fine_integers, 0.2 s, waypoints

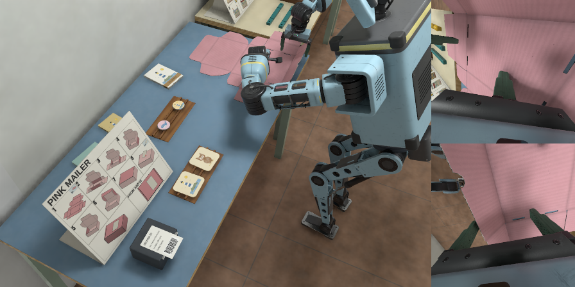R 456 -156 858, 0 0 -100, 98 20 0, 110. L 529 -12 818, 11 -60 -79, -16 77 -61, 0. Base. Camera -161 1326 2041, 38 -52 -77, -81 -59 0
45589,-15620,85828,19804,24372,60,11000,52923,-1237,81816,-2914,29079,-9981,0,0,0,0

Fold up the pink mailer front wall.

45578,-15620,85733,19809,24378,45,11000,53470,-474,80947,-3040,28888,-10227,0,14,0,0
